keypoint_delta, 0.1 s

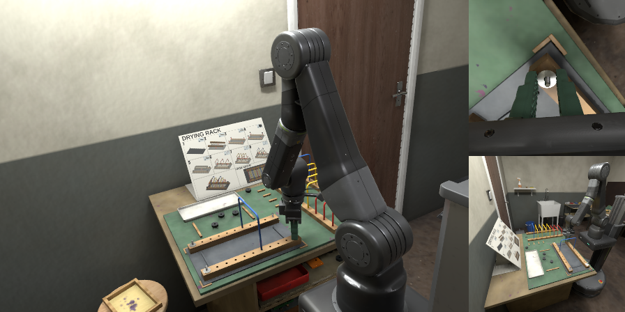R 131 639 880, 0 100 -1, -19 -1 -98, 20. Base. Camera 690, -4 37 93, 99 10 0

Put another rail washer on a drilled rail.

R499500499503500514498500487 B500500500
